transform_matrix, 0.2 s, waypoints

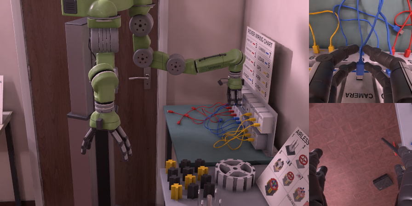R 297 -617 297, 0 0 -100, 100 7 0, 126, tips 18 -74 147, 18 74 147, -18 74 147, -18 -74 147. L 555 332 158, 3 1 -100, -45 89 -1, 5, tips 18 10 146, 18 -10 146, -18 -13 147, -18 13 147. Base. Camera 847 -1629 918, -33 87 -37, 93 36 1
right matrix: -0.070 0.998 -0.002 0.297 0.998 0.070 0.002 -0.617 0.002 -0.002 -1.000 0.297; gripper: 0.126; thumb: 0.018 -0.074 0.147; index: 0.018 0.074 0.147; middle: -0.018 0.074 0.147; ring: -0.018 -0.074 0.147
left matrix: -0.892 -0.450 0.035 0.555 -0.450 0.893 0.006 0.332 -0.033 -0.010 -0.999 0.158; gripper: 0.005; thumb: 0.018 0.010 0.146; index: 0.018 -0.010 0.146; middle: -0.018 -0.013 0.147; ring: -0.018 0.013 0.147
base: 0.000 0.000 0.000

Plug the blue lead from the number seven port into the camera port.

right matrix: -0.070 0.998 -0.001 0.297 0.998 0.070 0.002 -0.617 0.002 -0.001 -1.000 0.297
left matrix: -0.893 -0.450 0.031 0.559 -0.449 0.893 0.013 0.333 -0.034 -0.002 -0.999 0.157; gripper: 0.004; thumb: 0.018 0.011 0.147; middle: -0.018 0.014 0.134; ring: -0.018 -0.014 0.134
